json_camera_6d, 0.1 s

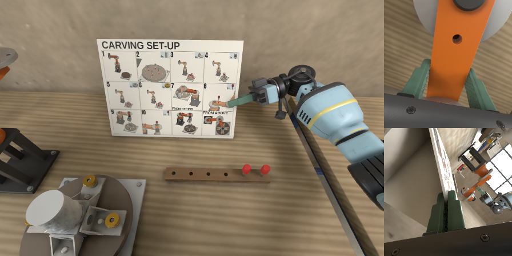R 127 -80 536, -95 30 13, -2 34 -94, 3. L -511 -97 382, 1 66 75, -99 10 -8, 49. Base. Head 0 50. Camera 469, 0 -64 -76
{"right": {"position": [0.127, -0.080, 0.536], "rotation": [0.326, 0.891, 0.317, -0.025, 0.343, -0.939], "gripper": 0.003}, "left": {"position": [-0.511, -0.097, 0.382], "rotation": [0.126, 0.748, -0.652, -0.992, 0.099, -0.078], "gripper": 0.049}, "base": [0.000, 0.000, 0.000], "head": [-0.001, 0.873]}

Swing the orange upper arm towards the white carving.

{"right": {"position": [0.127, -0.080, 0.538], "rotation": [0.330, 0.888, 0.321, -0.023, 0.348, -0.937], "gripper": 0.000}, "left": {"position": [-0.494, -0.101, 0.388], "rotation": [-0.039, 0.764, -0.644, -0.999, -0.022, 0.036], "gripper": 0.040}, "base": [0.000, 0.000, 0.000], "head": [0.001, 0.873]}
